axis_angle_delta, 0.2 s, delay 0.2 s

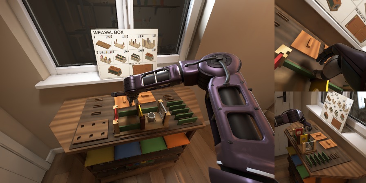R 542 -68 130, -1 1 -100, 99 -17 -2, 22, tips 12 22 105, 20 56 105, 5 57 105, -8 34 55, -18 33 50. Base. Head -12 36. Camera 137 -19 510, 79 -17 -59, -21 -98 0

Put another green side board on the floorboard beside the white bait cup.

position: 0.8 -9.2 2.1; rotation: -0.04 -0.08 1.00 2.4; gripper: 2.2; thumb: 0.0 0.0 0.0; index: 0.0 0.0 0.0; middle: 0.0 0.0 0.0; ring: 0.0 0.0 0.0; little: 0.0 0.0 0.0
base: 0.0 0.0 0.0
